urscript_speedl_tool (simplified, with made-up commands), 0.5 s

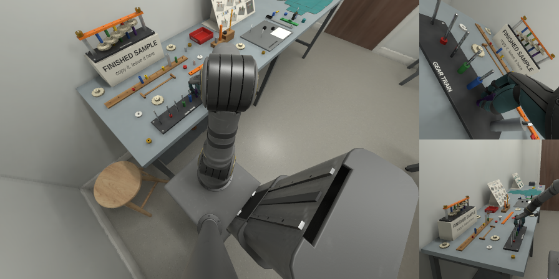R -65 513 509, -2 100 5, -88 -4 47, 6, tips 13 30 104, 20 46 105, 5 50 106. Base. Camera 551, 0 90 44, 100 0 0

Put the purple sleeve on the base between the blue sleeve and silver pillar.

speedl(in_tool([-0.004, 0.003, -0.099, 0.00, 0.00, 0.00]), a=5)
rq_move(192)
set_thumb([0.000, -0.016, 0.001])
set_index([0.001, 0.025, 0.002])
set_middle([0.000, 0.019, 0.001])
set_base([0.000, 0.000, 0.000])
